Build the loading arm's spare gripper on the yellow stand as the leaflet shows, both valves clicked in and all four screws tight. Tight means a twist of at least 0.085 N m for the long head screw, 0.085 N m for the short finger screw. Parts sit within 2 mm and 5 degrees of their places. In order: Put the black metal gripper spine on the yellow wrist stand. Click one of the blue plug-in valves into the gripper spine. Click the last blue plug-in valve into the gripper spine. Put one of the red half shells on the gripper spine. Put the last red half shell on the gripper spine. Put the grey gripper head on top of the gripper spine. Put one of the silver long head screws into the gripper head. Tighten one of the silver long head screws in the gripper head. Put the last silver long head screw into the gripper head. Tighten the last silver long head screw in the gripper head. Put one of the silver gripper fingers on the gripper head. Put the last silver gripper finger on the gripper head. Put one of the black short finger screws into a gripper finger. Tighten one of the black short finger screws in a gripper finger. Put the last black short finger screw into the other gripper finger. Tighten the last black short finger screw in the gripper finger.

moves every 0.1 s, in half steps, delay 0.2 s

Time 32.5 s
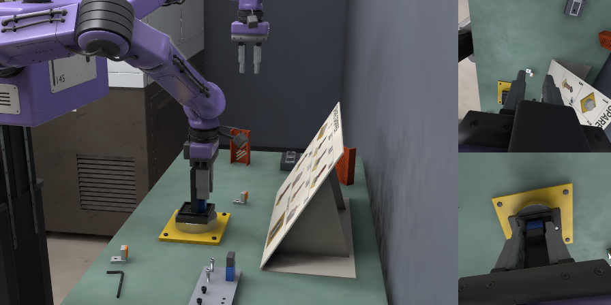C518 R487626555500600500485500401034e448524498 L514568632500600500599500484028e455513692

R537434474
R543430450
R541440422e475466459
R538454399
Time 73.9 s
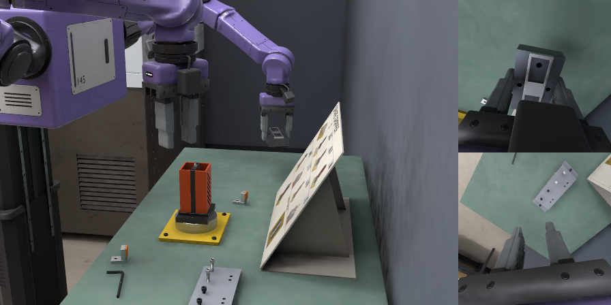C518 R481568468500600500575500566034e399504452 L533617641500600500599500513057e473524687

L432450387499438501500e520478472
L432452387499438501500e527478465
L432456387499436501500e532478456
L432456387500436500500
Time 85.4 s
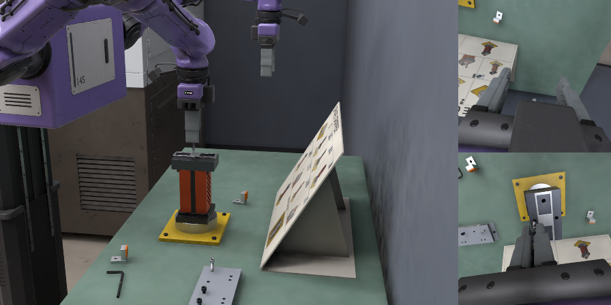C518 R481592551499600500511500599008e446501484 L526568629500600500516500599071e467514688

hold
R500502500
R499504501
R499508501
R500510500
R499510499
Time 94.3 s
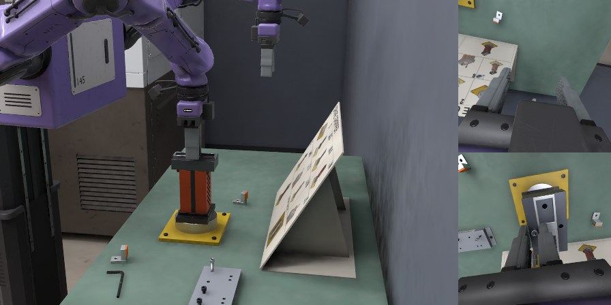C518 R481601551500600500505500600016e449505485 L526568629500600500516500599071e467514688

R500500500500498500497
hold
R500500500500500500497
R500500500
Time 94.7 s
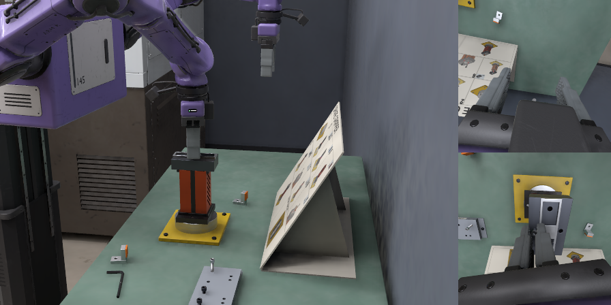C518 R481601551500600500493500600010e449505485 L526568629500600500516500599071e467514688

R500500500500508500500
R500500500500546500500e500494506
R500500500500590500500
R500500500500620500500
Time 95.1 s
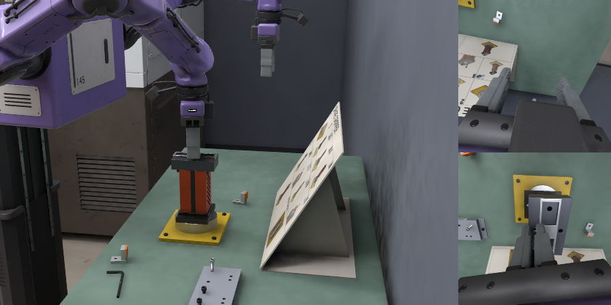C518 R481601551500600500495500600008e449505485 L526568629500600500516500599071e467514688

R500500500500632500500
R499500501500634500500e499496504
R499500501500636500500
R499500501500636500500
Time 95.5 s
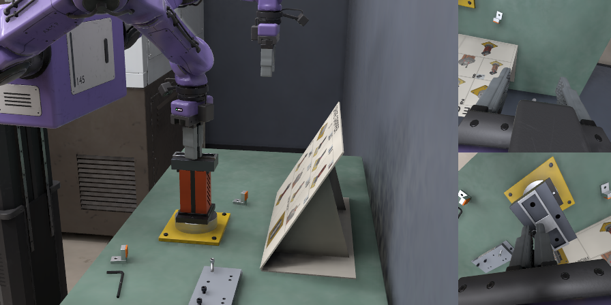C518 R481601551500600500561500579008e449504485 L526568629500600500516500599071e467514688

R500500503500634500500
R501500501500634500500e499494504
R501500501500634500500
R501500501501636499500
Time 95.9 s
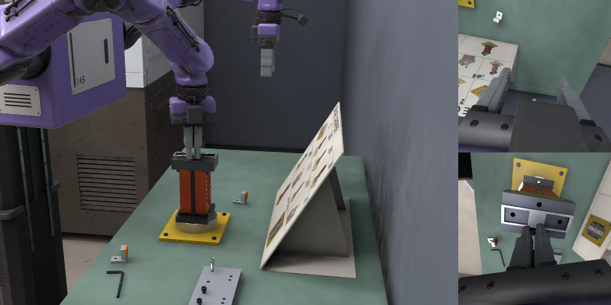C518 R481601551500600500599500510008e449504486 L526568629500600500516500599071e467514688

R501500501501636499500
R501500501501634499500e497492506
R501500501500634500500
R501500501500634500500
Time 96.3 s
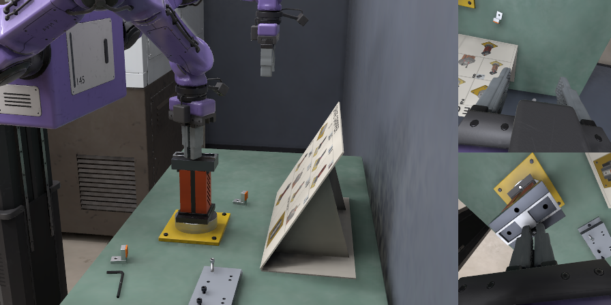C518 R480601551500600500575500434008e449503487 L526568629500600500516500599071e467514688

R501500501500636500500
R503500500500636500500
R503500500500636500500e498490511
R503500500500634500500
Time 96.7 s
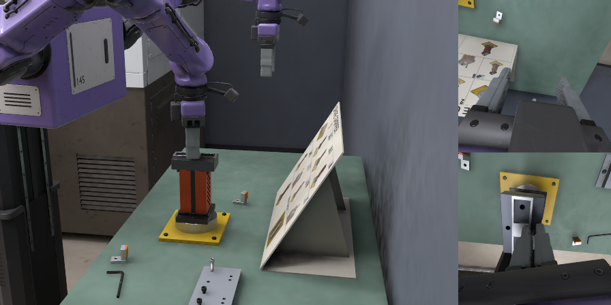C518 R480601551500600500504500400008e448501487 L526568629500600500516500599071e467514688

R503500500497634500500
R503500500497634500500
R501500499500636500500
R501500499500636500500e496486510
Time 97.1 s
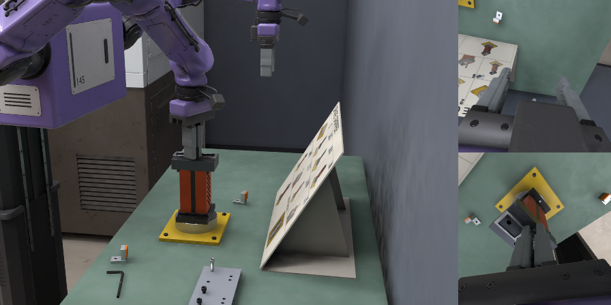C518 R480601551500600500430500429008e448500489 L526568629500600500516500599071e467514688

R501500499500628500500
R501500499500590500500
R501500499500546500508
hold
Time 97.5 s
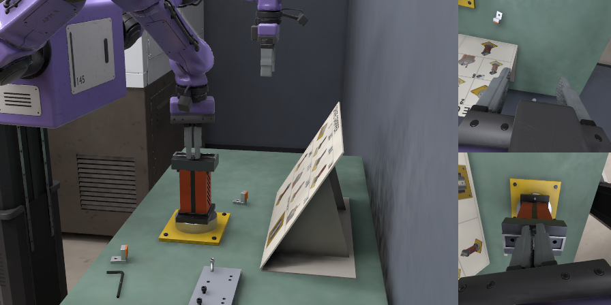C518 R481601551500600500400500500008e448498491 L526568629500600500516500599071e467514688

hold
hold
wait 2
R499500499500456500500
R497498500500410500500
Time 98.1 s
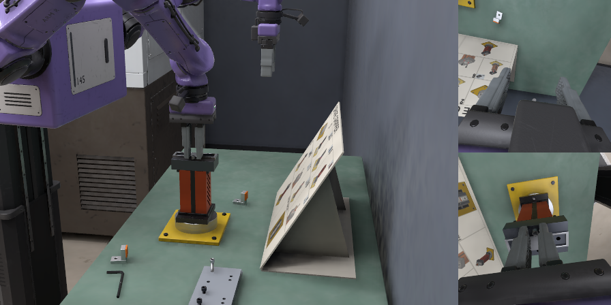C518 R481601551500600501401500512016e447497491 L526568629500600500516500599071e467514688

R497498500500376500500
R500496500500368500500
R500498500500366500500e503506494
R500500500500366500500
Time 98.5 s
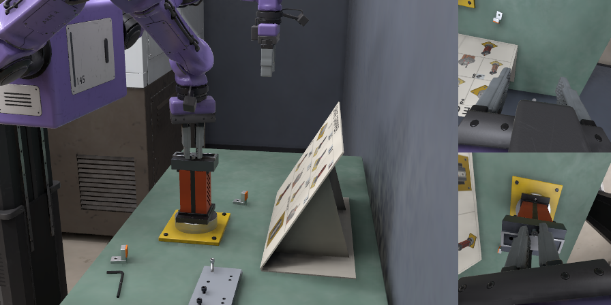C518 R480601551499600500404500470016e448499490 L526568629500600500516500599071e467514688

R500500500501366499500
R500500500501366499500
R500498500501366499500
R500500500500366500500
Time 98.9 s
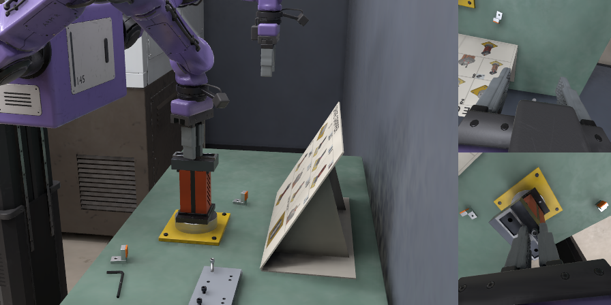C518 R480601551499600500455500410016e448500488 L526568629500600500516500599071e467514688

R500500500500366500500e501504499
R500500500500366500500
R500500500500366500500
R500500500500366500500
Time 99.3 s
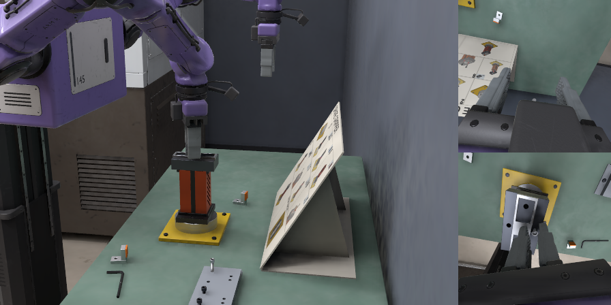C518 R481601551500600500534500406016e449502487 L526568629500600500516500599071e467514688

R500500500501366499500
R500500500501366499500
R499500499500366500500
R500500500500366500500e500500500
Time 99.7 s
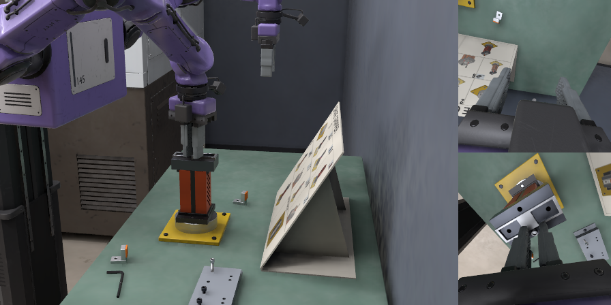C518 R481601551500600500592500460016e449503486 L526568629500600500516500599071e467514688

R500500500500366500500
R500500500500366500500
R499500499500366500500
R499500499500366500500
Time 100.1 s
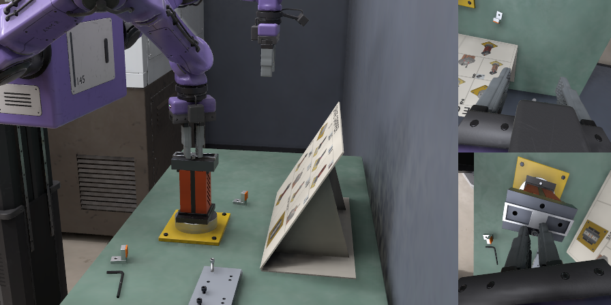C518 R481601551500600500592500539016e449503486 L526568629500600500516500599071e467514688

R500500500500366500500
R500500500500366500500
R500502500500366500500
R500502500500374500500e500500503
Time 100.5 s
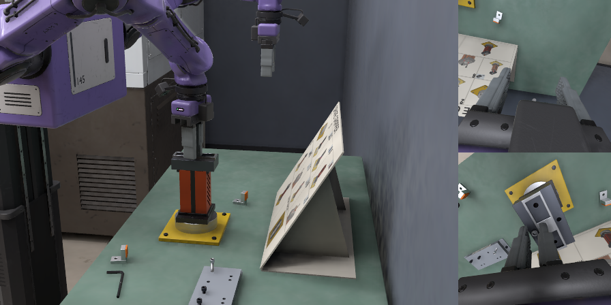C518 R480601551500600500535500594016e449504485 L526568629500600500516500599071e467514688

R500502500500410500500
R500500500500454500497
hold
R500500500500498500497
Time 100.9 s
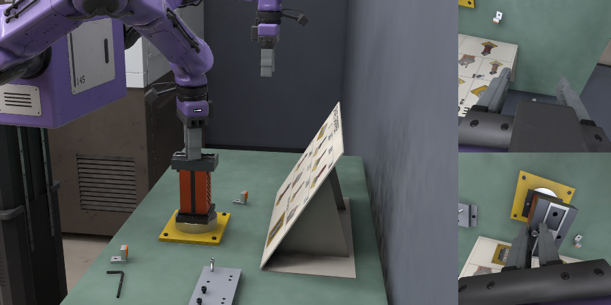C518 R481601551500600500463500593016e449505485 L526568629500600500516500599071e467514688

hold
R500500500500500500497
hold
R500500500500508500500
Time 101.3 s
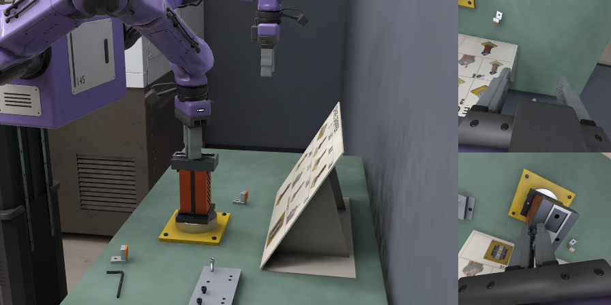C518 R481601551500600500457500590010e449505485 L526568629500600500516500599071e467514688

R500500500500542500500
R500500500500582500500
R500500500500612500500
R500500500499624501500
